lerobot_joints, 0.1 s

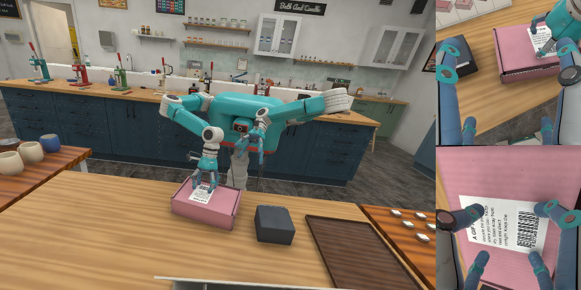R joints 93 34 -85 85 -101 73 118, 558 -79 900, 31 0 -95, -66 72 -22, 77, tips 0 -44 123, 46 0 123, 0 46 123, -44 0 123. L joints 114 45 -94 141 -131 82 72, 408 69 1014, 77 -17 -61, 27 -79 55, 126, tips 0 73 124, 73 0 123, 0 -73 124, -73 0 124. Torso joints 391. Base. Camera 1190 99 1387, -89 -20 -41, -26 96 9
{"right_j1.pos": 93.3, "right_j2.pos": 34.4, "right_j3.pos": -84.9, "right_j4.pos": 84.6, "right_j5.pos": -100.8, "right_j6.pos": 73.1, "right_j7.pos": 118.1, "right_grip.pos": 61, "right_thumb_x.pos": 0.0, "right_thumb_y.pos": -43.9, "right_thumb_z.pos": 122.9, "right_index_x.pos": 46.0, "right_index_y.pos": 0.0, "right_index_z.pos": 123.0, "right_middle_x.pos": 0.0, "right_middle_y.pos": 46.1, "right_middle_z.pos": 123.3, "right_ring_x.pos": -44.1, "right_ring_y.pos": 0.0, "right_ring_z.pos": 123.2, "left_j1.pos": 113.9, "left_j2.pos": 45.2, "left_j3.pos": -93.9, "left_j4.pos": 140.8, "left_j5.pos": -131.3, "left_j6.pos": 82.0, "left_j7.pos": 72.0, "left_grip.pos": 100, "left_thumb_x.pos": 0.0, "left_thumb_y.pos": 72.8, "left_thumb_z.pos": 123.6, "left_index_x.pos": 72.8, "left_index_y.pos": 0.0, "left_index_z.pos": 123.4, "left_middle_x.pos": 0.0, "left_middle_y.pos": -72.9, "left_middle_z.pos": 123.5, "left_ring_x.pos": -72.9, "left_ring_y.pos": 0.0, "left_ring_z.pos": 123.5, "t1.pos": 391.5, "forward.pos": 0.0, "left.pos": 0.0, "turn_left.pos": 0.0}

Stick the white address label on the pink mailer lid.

{"right_j1.pos": 92.8, "right_j2.pos": 34.7, "right_j3.pos": -85.4, "right_j4.pos": 86.1, "right_j5.pos": -101.4, "right_j6.pos": 72.8, "right_j7.pos": 119.4, "right_grip.pos": 62, "right_thumb_x.pos": 0.0, "right_thumb_y.pos": -43.5, "right_thumb_z.pos": 122.9, "right_index_x.pos": 53.6, "right_index_y.pos": 0.0, "right_index_z.pos": 123.9, "right_middle_x.pos": 0.0, "right_middle_y.pos": 47.0, "right_middle_z.pos": 123.3, "right_ring_x.pos": -44.5, "right_ring_y.pos": 0.0, "right_ring_z.pos": 123.3, "left_j1.pos": 113.9, "left_j2.pos": 45.2, "left_j3.pos": -93.9, "left_j4.pos": 140.7, "left_j5.pos": -131.3, "left_j6.pos": 81.9, "left_j7.pos": 71.9, "left_grip.pos": 100, "left_thumb_x.pos": 0.0, "left_thumb_y.pos": 72.1, "left_thumb_z.pos": 123.6, "left_index_x.pos": 72.3, "left_index_y.pos": 0.0, "left_index_z.pos": 123.5, "left_middle_x.pos": 0.0, "left_middle_y.pos": -72.4, "left_middle_z.pos": 123.6, "left_ring_x.pos": -72.5, "left_ring_y.pos": 0.0, "left_ring_z.pos": 123.6, "t1.pos": 391.2, "forward.pos": 0.1, "left.pos": 0.0, "turn_left.pos": 0.0}
